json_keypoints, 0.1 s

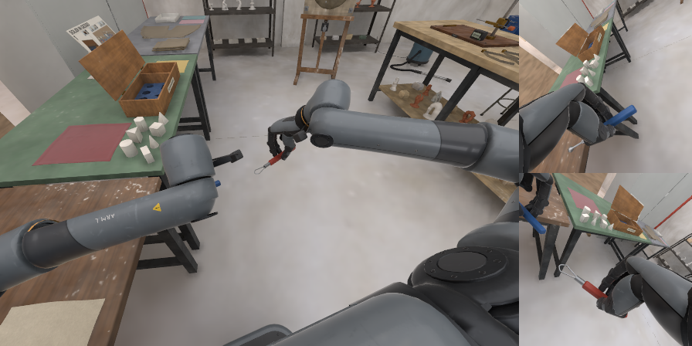R 531 -239 159, 0 0 -100, 91 42 0, 9, tips 16 32 123, 25 59 125, 6 58 124, -14 43 56. L 493 11 144, 0 0 -100, -97 -26 0, 9, tips 17 -31 123, 24 -57 125, 6 -58 125, -14 -43 56. Base. Head -20 47. Camera 125 -28 563, 64 -23 -73, -34 -94 0
{"right": {"points": [531.1, -239.0, 279.4, 518.0, -245.0, 159.4, 544.7, -232.5, 159.4], "thumb": [16.2, 32.4, 123.5], "index": [24.6, 58.8, 124.9], "middle": [5.6, 57.9, 124.4], "ring": [-13.6, 43.3, 56.1]}, "left": {"points": [493.2, 10.4, 264.4, 478.9, 6.8, 144.4, 507.3, 14.4, 144.4], "thumb": [17.0, -31.2, 123.5], "index": [24.3, -56.5, 125.4], "middle": [5.6, -57.7, 125.0], "ring": [-13.6, -42.8, 56.4]}, "base": [0.0, 0.0, 0.000], "head": [-0.347, 0.823]}

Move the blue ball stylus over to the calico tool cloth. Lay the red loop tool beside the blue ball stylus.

{"right": {"points": [531.4, -238.2, 279.5, 522.6, -242.3, 159.5, 540.7, -233.8, 159.5], "thumb": [17.4, 43.3, 120.0], "index": [24.6, 53.4, 122.7], "middle": [5.6, 52.6, 122.5], "ring": [-13.4, 43.3, 56.1]}, "left": {"points": [493.5, 10.7, 264.1, 483.7, 8.2, 144.2, 503.0, 13.3, 144.1], "thumb": [18.6, -43.2, 119.9], "index": [23.4, -49.0, 123.0], "middle": [5.6, -53.9, 123.5], "ring": [-13.5, -42.9, 56.5]}, "base": [-0.1, 0.0, 0.105]}
